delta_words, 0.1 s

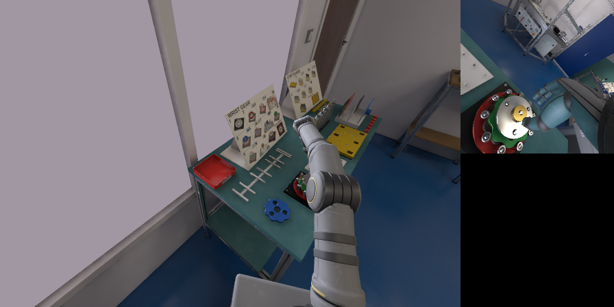R 351 559 479, 0 100 0, 75 0 -66, 39, tips 13 14 104, 18 65 105, 3 65 105. Base. Camera 1483, 0 68 73, 100 0 0

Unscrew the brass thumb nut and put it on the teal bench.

R left 1 down 17 away 4 open 1t500500500i500499500m500500500
